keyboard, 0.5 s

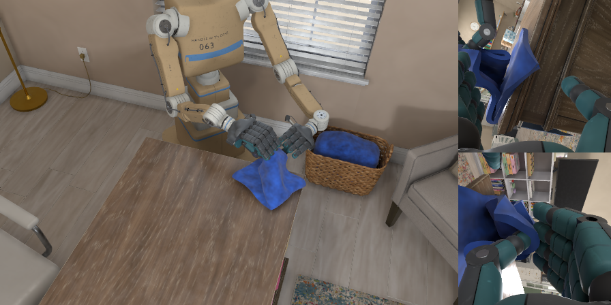R 157 1232 1154, 80 17 -57, 15 -99 -9, 0, tips 0 -15 180, 43 8 184, 14 8 184, -14 8 184, -43 8 184. L 224 1380 1270, -72 11 -69, -23 89 39, 126, tips 0 55 180, 43 -97 178, 14 -97 178, -14 -97 178, -43 -97 178. Camera 2145, 0 73 68, 100 0 0

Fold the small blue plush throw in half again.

R> a14 f17 w20 k2 q2 l3 L> z7 index 0 -6 -2 middle 0 -6 -2 ring 0 -6 -2 little 0 -6 -2
